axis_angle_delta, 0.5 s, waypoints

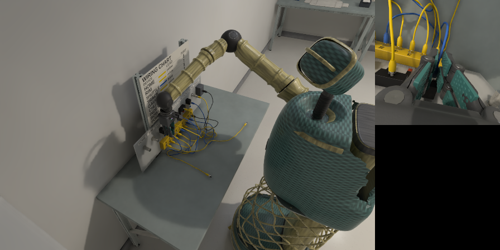R 715 93 185, 0 0 -100, 7 100 0, 10. Base. Camera 192 824 1109, 35 -63 -70, -90 -44 -5

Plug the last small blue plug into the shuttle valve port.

position: -0.2 0.1 0.0; rotation: -0.27 0.60 0.75 0.3; gripper: 2.7
base: 0.0 0.0 0.0
